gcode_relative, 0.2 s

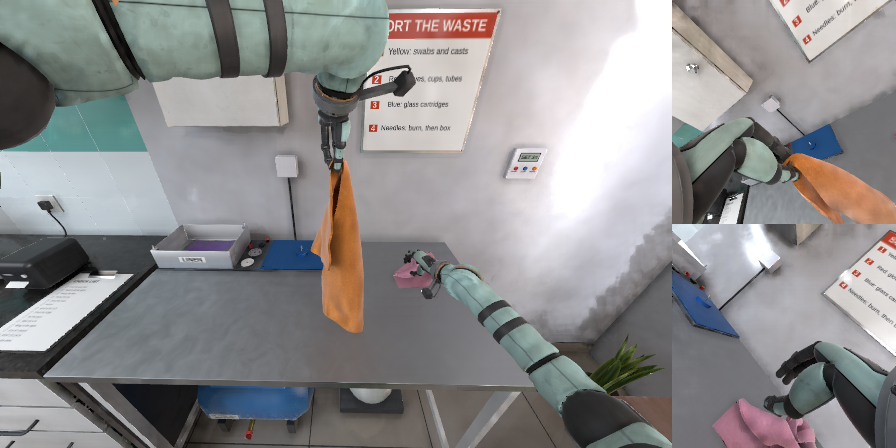R 688 -228 105, 52 20 -83, 77 29 56, 26, tips 12 20 104, 18 59 105, 4 59 105. L 528 11 489, 11 -5 -99, -93 -37 -8, 2, tips 9 -27 106, 17 -41 105, 3 -42 107. Base. Head 1 27. Camera 110 1 597, 87 2 -50, 2 -100 0

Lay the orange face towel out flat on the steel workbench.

T1 G91 G1 X7.0 Y0.3 Z-11.1 A0.2 B-0.4 C-1.3 S26.8
T2 G91 G1 X-1.8 Y-0.1 Z-3.2 A-2.2 B2.8 C4.6 S0.0
